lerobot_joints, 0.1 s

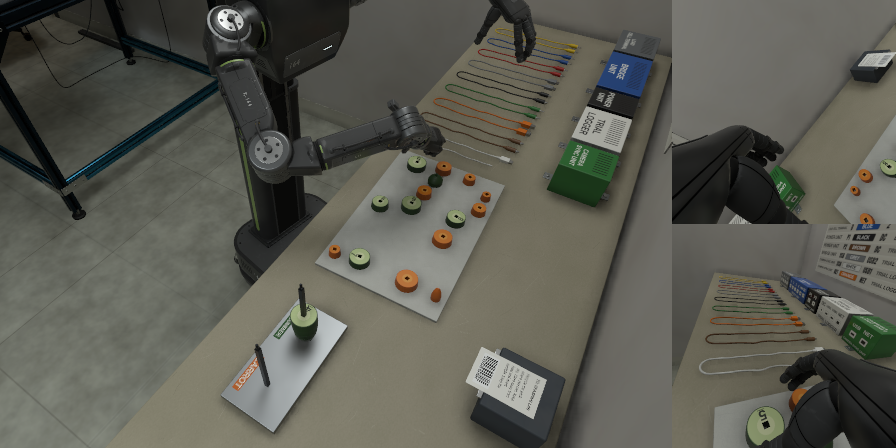R joints 58 24 -66 93 89 -64 2, 452 55 87, -43 20 -88, 44 90 -1, 65, tips 13 0 105, 20 78 105, 6 78 105, -8 34 55, -18 33 50. L joints 134 31 -112 93 95 -71 60, 566 109 371, 0 0 -100, -100 0 0, 81, tips 13 10 103, 18 -89 104, 3 -90 105, -11 -90 102, -24 -88 86. Torso joints 731. Base. Camera 951 -752 828, -47 47 -75, 71 70 0
{"right_j1.pos": 58.4, "right_j2.pos": 24.0, "right_j3.pos": -65.5, "right_j4.pos": 92.9, "right_j5.pos": 88.8, "right_j6.pos": -64.3, "right_j7.pos": 1.9, "right_grip.pos": 81, "right_thumb_x.pos": 12.7, "right_thumb_y.pos": 0.2, "right_thumb_z.pos": 104.7, "right_index_x.pos": 19.7, "right_index_y.pos": 78.5, "right_index_z.pos": 105.2, "right_middle_x.pos": 5.6, "right_middle_y.pos": 78.2, "right_middle_z.pos": 105.1, "right_ring_x.pos": -8.4, "right_ring_y.pos": 34.2, "right_ring_z.pos": 55.3, "right_little_x.pos": -17.5, "right_little_y.pos": 32.5, "right_little_z.pos": 49.6, "left_j1.pos": 133.6, "left_j2.pos": 30.9, "left_j3.pos": -112.2, "left_j4.pos": 92.7, "left_j5.pos": 94.9, "left_j6.pos": -71.1, "left_j7.pos": 59.9, "left_grip.pos": 100, "left_thumb_x.pos": 12.7, "left_thumb_y.pos": 10.3, "left_thumb_z.pos": 103.3, "left_index_x.pos": 17.7, "left_index_y.pos": -89.1, "left_index_z.pos": 104.2, "left_middle_x.pos": 3.3, "left_middle_y.pos": -89.6, "left_middle_z.pos": 105.2, "left_ring_x.pos": -10.5, "left_ring_y.pos": -90.1, "left_ring_z.pos": 102.1, "left_little_x.pos": -23.7, "left_little_y.pos": -87.9, "left_little_z.pos": 85.7, "t1.pos": 731.3, "forward.pos": 0.0, "left.pos": 0.0, "turn_left.pos": 0.0}

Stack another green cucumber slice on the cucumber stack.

{"right_j1.pos": 55.7, "right_j2.pos": 21.1, "right_j3.pos": -67.0, "right_j4.pos": 88.4, "right_j5.pos": 88.5, "right_j6.pos": -62.8, "right_j7.pos": -4.4, "right_grip.pos": 82, "right_thumb_x.pos": 12.7, "right_thumb_y.pos": 0.2, "right_thumb_z.pos": 104.6, "right_index_x.pos": 19.6, "right_index_y.pos": 78.4, "right_index_z.pos": 105.2, "right_middle_x.pos": 5.6, "right_middle_y.pos": 78.1, "right_middle_z.pos": 105.1, "right_ring_x.pos": -8.4, "right_ring_y.pos": 34.2, "right_ring_z.pos": 55.5, "right_little_x.pos": -18.1, "right_little_y.pos": 32.7, "right_little_z.pos": 49.3, "left_j1.pos": 133.6, "left_j2.pos": 30.9, "left_j3.pos": -112.2, "left_j4.pos": 92.8, "left_j5.pos": 94.9, "left_j6.pos": -71.1, "left_j7.pos": 59.9, "left_grip.pos": 100, "left_thumb_x.pos": 12.7, "left_thumb_y.pos": 10.3, "left_thumb_z.pos": 103.3, "left_index_x.pos": 17.7, "left_index_y.pos": -89.1, "left_index_z.pos": 104.2, "left_middle_x.pos": 3.3, "left_middle_y.pos": -89.6, "left_middle_z.pos": 105.2, "left_ring_x.pos": -10.5, "left_ring_y.pos": -90.1, "left_ring_z.pos": 102.1, "left_little_x.pos": -23.7, "left_little_y.pos": -87.9, "left_little_z.pos": 85.7, "t1.pos": 731.3, "forward.pos": 0.0, "left.pos": 0.0, "turn_left.pos": 0.0}
